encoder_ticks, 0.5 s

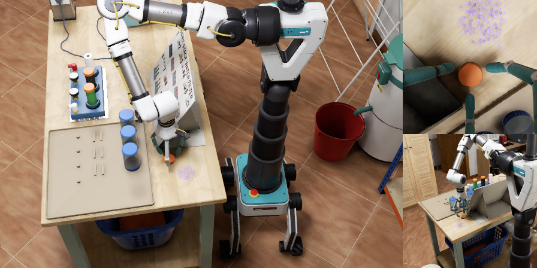R joints 14 108 -59 126 -102 44 -88, 211 -432 886, 0 0 -100, 45 -89 0, 57, tips 0 -35 199, 30 18 199, -30 18 199. Torso joints 453. Base. Camera 1321 -378 2414, -62 4 -78, 5 100 1
2209,3281,1378,3481,887,2550,1052,57,0,-35,199,30,18,199,-30,18,199,453,0,0,2048

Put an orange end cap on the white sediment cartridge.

2201,3257,1374,3467,861,2548,1066,57,0,-35,199,31,18,199,-30,18,199,453,0,0,2048
